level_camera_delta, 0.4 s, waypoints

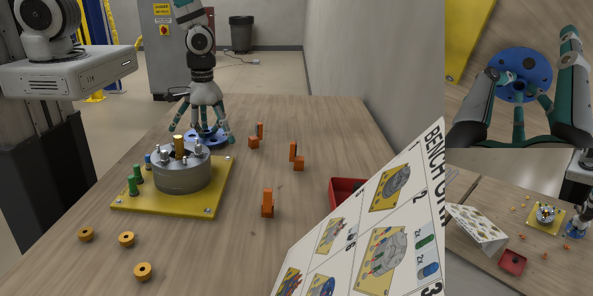R -60 357 803, 0 100 0, 47 0 88, 27, tips 0 -20 145, 98 -32 141, 13 17 146, -13 18 146, -100 -32 140. Base. Camera 392, -2 46 89, 100 4 0

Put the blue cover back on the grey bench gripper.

R499485500500500500485t500522486i495501502m486482487r514482487l500500501
